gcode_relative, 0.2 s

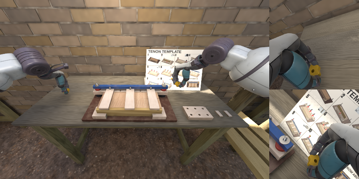R 795 -192 108, 0 -1 -100, 89 45 0, 26, tips 22 33 153, 30 79 154, 6 80 155. L 655 527 75, 0 0 -100, -78 -63 0, 24, tips 22 -35 153, 30 -79 155, 5 -79 155. Camera 263 13 425, 79 12 -60, 15 -99 0

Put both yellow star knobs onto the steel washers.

T1 G91 G1 X-2.6 Y2.7 Z13.8 A0.3 B-0.1 C6.8 S10.3
T1 M100 (thumb) 1.0 3.0 -1.9
T1 M100 (index) 0.1 -3.0 -1.0
T1 M100 (middle) -0.6 -1.2 -0.1
T2 G91 G1 X2.3 Y-10.9 Z13.7 A0.0 B0.0 C0.0 S8.7
